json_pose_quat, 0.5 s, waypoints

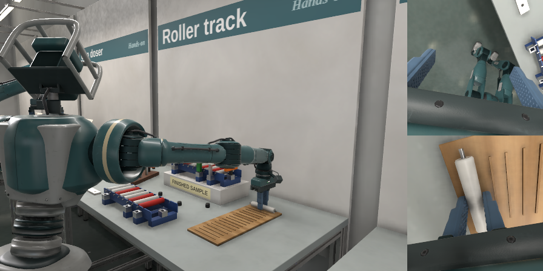R 531 -555 26, 0 0 -100, -87 50 0, 23. L 362 361 338, 0 -1 -100, 29 -96 1, 110. Base. Camera -658 -664 468, 95 29 -13, 29 -96 1
{"right": {"position": [0.531, -0.555, 0.026], "rotation": [0.000, -0.502, 0.865, 0.001], "gripper": 0.023}, "left": {"position": [0.362, 0.361, 0.338], "rotation": [0.003, 0.989, 0.149, -0.001], "gripper": 0.110}, "base": [0.000, 0.000, 0.000]}

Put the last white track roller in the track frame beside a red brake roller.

{"right": {"position": [0.528, -0.550, 0.041], "rotation": [0.000, -0.513, 0.858, 0.001], "gripper": 0.000}}
